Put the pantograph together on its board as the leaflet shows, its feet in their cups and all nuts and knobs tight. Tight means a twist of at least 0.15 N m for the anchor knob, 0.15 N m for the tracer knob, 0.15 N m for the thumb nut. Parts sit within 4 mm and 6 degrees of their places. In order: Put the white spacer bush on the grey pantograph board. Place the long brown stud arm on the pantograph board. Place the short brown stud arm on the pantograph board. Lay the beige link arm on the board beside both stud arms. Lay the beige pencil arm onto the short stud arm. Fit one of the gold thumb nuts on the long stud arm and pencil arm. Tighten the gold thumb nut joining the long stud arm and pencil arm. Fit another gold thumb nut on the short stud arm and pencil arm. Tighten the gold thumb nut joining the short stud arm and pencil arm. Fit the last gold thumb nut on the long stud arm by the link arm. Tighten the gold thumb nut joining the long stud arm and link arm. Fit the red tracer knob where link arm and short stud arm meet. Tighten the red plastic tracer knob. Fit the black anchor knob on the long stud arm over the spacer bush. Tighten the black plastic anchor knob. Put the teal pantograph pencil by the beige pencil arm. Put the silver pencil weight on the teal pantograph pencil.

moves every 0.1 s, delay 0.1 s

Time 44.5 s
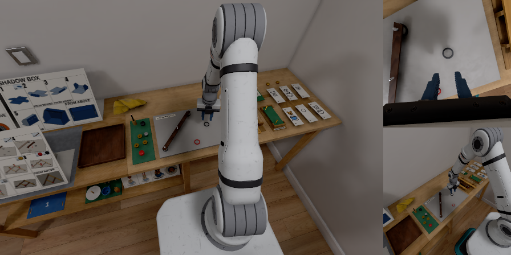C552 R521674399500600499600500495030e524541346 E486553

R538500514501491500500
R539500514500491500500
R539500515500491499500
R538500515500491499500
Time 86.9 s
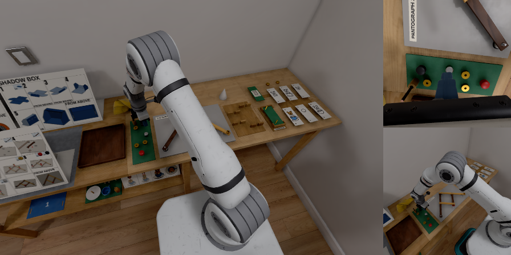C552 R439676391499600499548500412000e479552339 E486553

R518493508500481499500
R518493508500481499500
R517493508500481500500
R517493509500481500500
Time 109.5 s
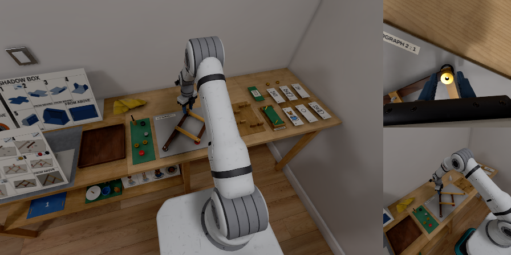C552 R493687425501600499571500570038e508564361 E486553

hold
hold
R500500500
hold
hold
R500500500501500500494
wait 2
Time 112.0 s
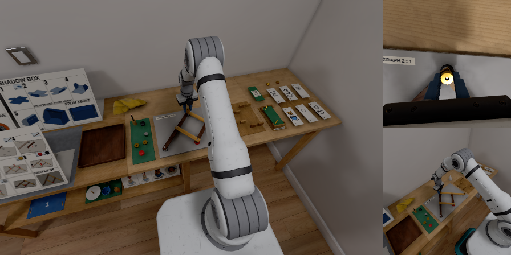C552 R493687425501600500594499534024e508564361 E486553

R500500500500540501500
R500500500500541500500
R500500500500541500500
R500500500500540501500
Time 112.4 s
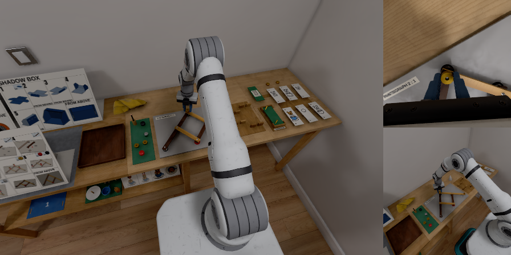C552 R492687426500600499597499475024e508564361 E486553

R500500500500540501500
R500500500500541500500
R500500500500541500500
R500500500500540500500
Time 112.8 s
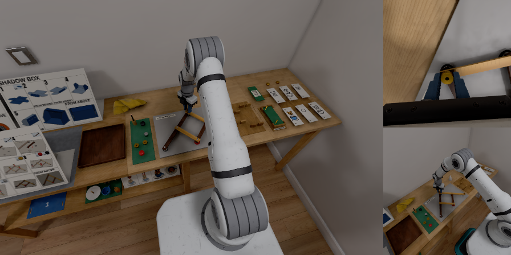C552 R492687426500600499566500425024e508564361 E486553

R500500500500540501500
R500500500500540500500
R500500500500540500500
R500500500500540500500
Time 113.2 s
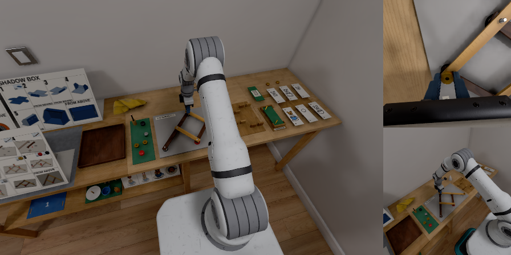C552 R493687427499600499512500401024e508564361 E486553

R500500500500541500500
R500500500500541500500
R500500500500540500500
R500500500500534500500
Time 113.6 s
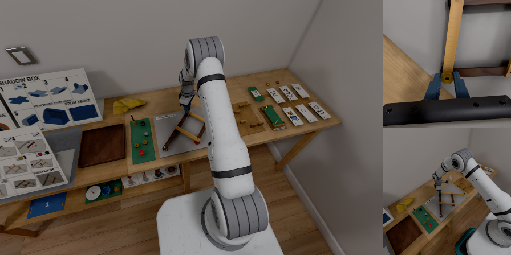C552 R494687427499600500454499411024e508564361 E486553

R500500500500519500500
hold
hold
R500500500500500500514
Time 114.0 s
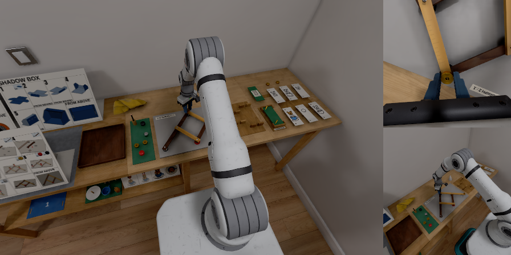C552 R494687427499600500429500430024e508564361 E486553

hold
hold
hold
hold
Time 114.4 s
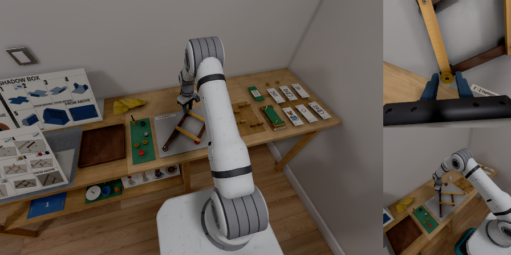C552 R494687427499600500429500430037e508564361 E486553

hold
hold
R500499500500491500500
R500499500500468500500
R500500499500448500500
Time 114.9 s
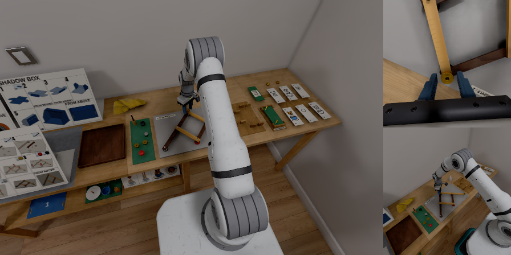C552 R494687427499600500437500423038e508564361 E486553

R500500499500440500500
R500500500500439500500
R500500500500439500500
R500500500500439500500
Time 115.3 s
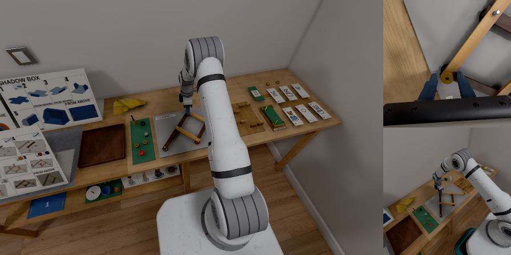C552 R493687427499600500519500402038e508564361 E486553

R500499500500440500500
R501499500500440500500
R501500499500439500500
R500500500500439500500
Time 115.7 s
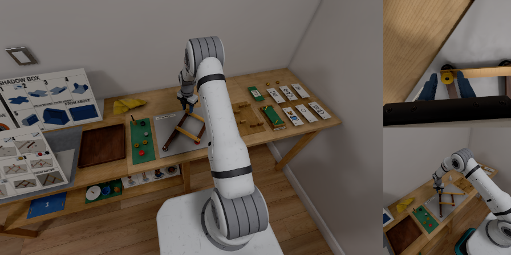C552 R492687426500600499588500453038e508564361 E486553

R500500500500439500500
R500500500500439500500
R500500499500439500500
R500499499500449500500
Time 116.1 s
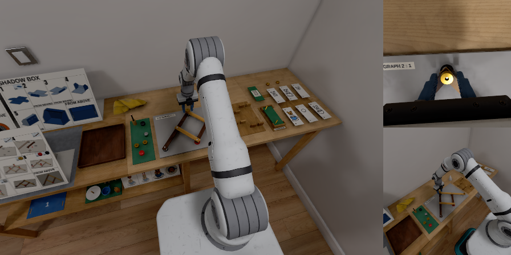C552 R493687425500600500592500540038e508564361 E486553

R500499500500472500500
hold
R500500500501499500500
hold
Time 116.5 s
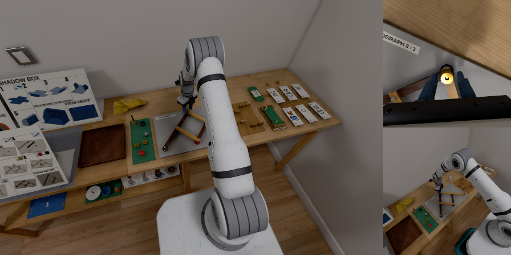C552 R493687425500600500571500570038e508564361 E486553

R499500500500500500500
hold
R500500500
hold
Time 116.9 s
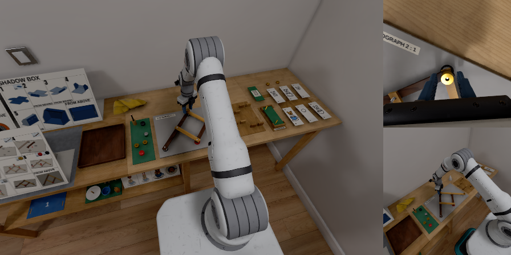C552 R493687425500600500571500570038e508564361 E486553

R500499499500500500494
hold
R500500500
R500500500500500500494
hold
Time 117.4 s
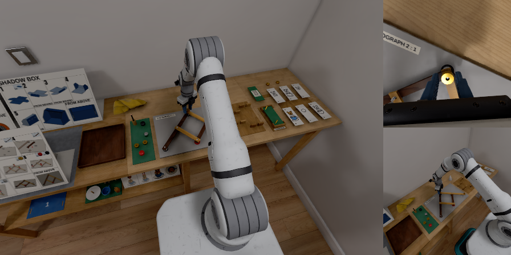C552 R493687425500600500571500570028e508564361 E486553

R500500500500500500494
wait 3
R501500500500500500494
hold
hold
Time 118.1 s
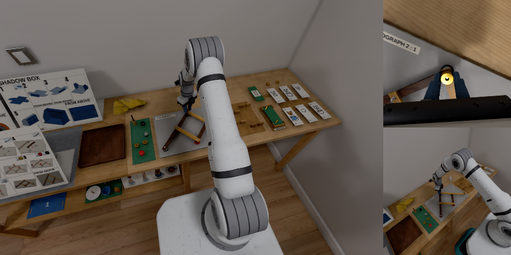C552 R493687425500600500571500570024e508564361 E486553

hold
R500500500500506500500
R500500499500522500500
R500500499500535500500
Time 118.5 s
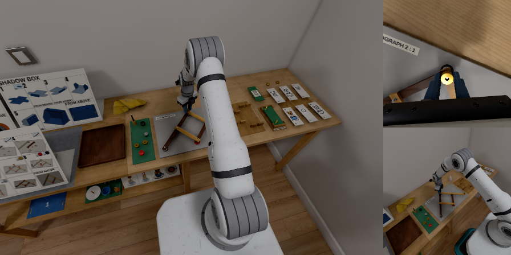C552 R493687425500600500576500565024e508564361 E486553

R500500500500540500500
R500500500500540500500
R499500500500540500500
R499500500500540500500
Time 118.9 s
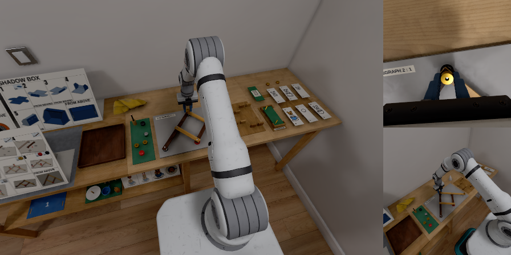C552 R492687425501600500599499512024e508564361 E486553

R500500500500540500500
R500500500500541500500
R500500500500541501500
R500500500500540501500
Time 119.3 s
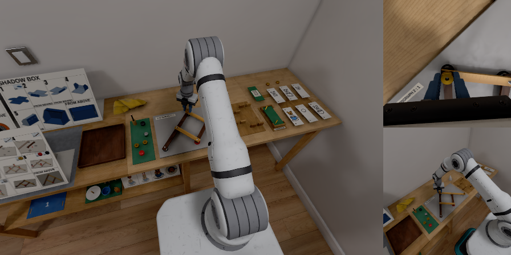C552 R492687426500600500589499454024e508564361 E486553

R500500500500540500500
R499499500500540500500
R499500500500540500500
R500500500500541501500
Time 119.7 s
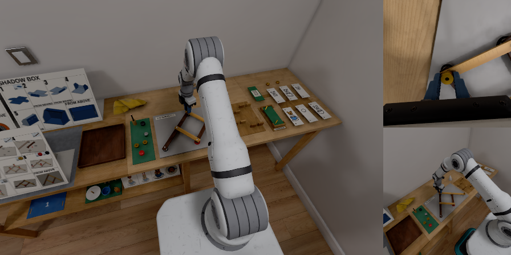C552 R492687426500600499548499412024e508564361 E486553

R500499500500541501500
R500499500500540500500
R500500500500540500500
R500500500500541500500
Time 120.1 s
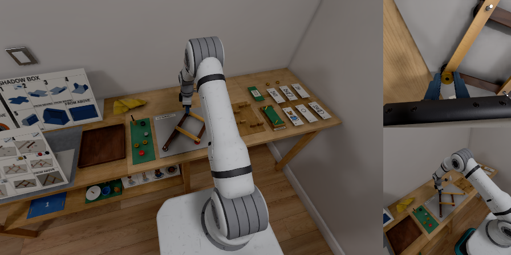C552 R493687427499600499490499401024e508564361 E486553

R500499500500541500500
R500500500500540500500
R500500500500534500500
R500499500500519500500
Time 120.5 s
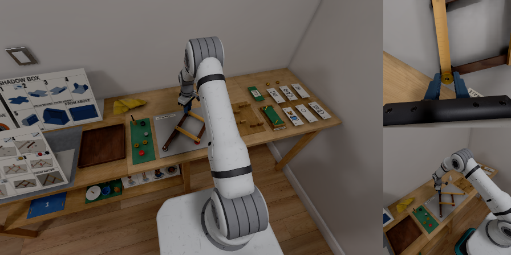C552 R494687427499600500436500423024e508564361 E486553

hold
hold
R500500500500500500515
R500500500500500500514
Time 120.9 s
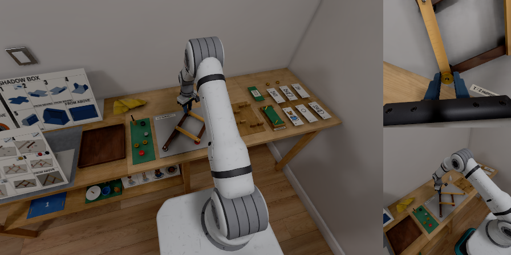C552 R494687427499600500428500430024e508564361 E486553

hold
hold
hold
hold
R500499499500491500500
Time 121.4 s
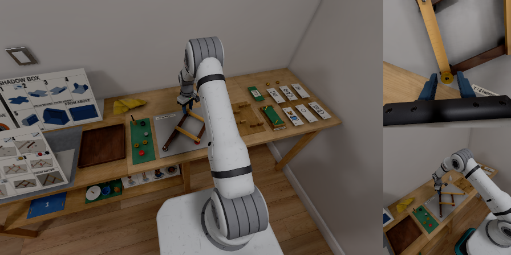C552 R494687427499600500428500430038e508564361 E486553

R500499499500468500500
R500500500500448500500
R501500500500440500500
R501500500500439500500
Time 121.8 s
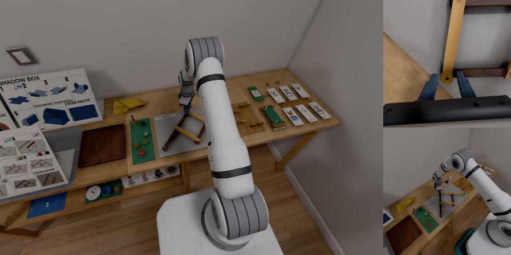C552 R493687427500600500474500403038e508564361 E486553

R500499500500439500500
R499500500500439500500
R500500500500440500500
R500500500500440500500
